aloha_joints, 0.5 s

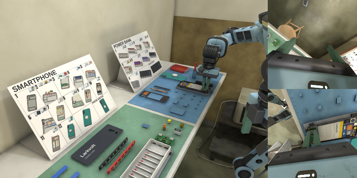R joints 66 68 -67 135 -114 88 -5, 319 -283 862, -1 0 -100, 93 -36 -1, 9. L joints 124 93 -90 138 -81 99 -119, 290 389 1041, 0 0 -100, -25 97 0, 110. Torso joints 455. Base. Camera 530 855 1418, 15 -87 -46, -98 -17 0
[2.159, 1.624, -1.574, 2.413, -1.408, 1.733, -2.082, 1.00, 1.149, 1.179, -1.169, 2.358, -1.994, 1.534, -0.079, 0.08, 0.455, 0.000, 0.000, 0.000]

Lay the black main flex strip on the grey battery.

[2.163, 1.625, -1.570, 2.414, -1.403, 1.737, -2.081, 1.00, 1.265, 1.113, -1.158, 2.213, -1.908, 1.579, -0.175, 0.77, 0.454, 0.000, 0.000, 0.000]
